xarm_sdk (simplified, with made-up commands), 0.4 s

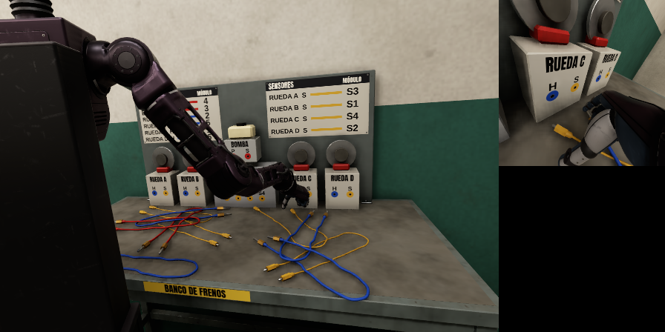R 369 -583 42, 45 5 -89, 10 -99 0, 53, tips 13 -6 104, 13 83 105, 5 37 62, -8 34 55, -18 33 50. Base. Camera -575 -319 423, 97 -11 -22, -13 -99 -7
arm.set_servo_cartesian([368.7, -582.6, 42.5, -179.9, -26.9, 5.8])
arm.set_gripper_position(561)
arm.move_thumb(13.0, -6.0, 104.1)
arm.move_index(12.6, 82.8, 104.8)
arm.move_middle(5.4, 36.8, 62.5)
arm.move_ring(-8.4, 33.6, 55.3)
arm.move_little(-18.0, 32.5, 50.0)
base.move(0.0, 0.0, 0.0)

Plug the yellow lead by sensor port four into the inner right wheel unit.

arm.set_servo_cartesian([388.6, -580.0, 24.0, -179.8, -26.9, 4.5])
arm.set_gripper_position(271)
arm.move_thumb(13.1, 14.8, 90.4)
arm.move_index(12.7, 64.5, 91.0)
arm.move_middle(5.4, 36.8, 62.6)
arm.move_ring(-8.5, 33.5, 55.3)
arm.move_little(-17.9, 32.5, 50.0)
base.move(0.1, 0.1, 0.0)
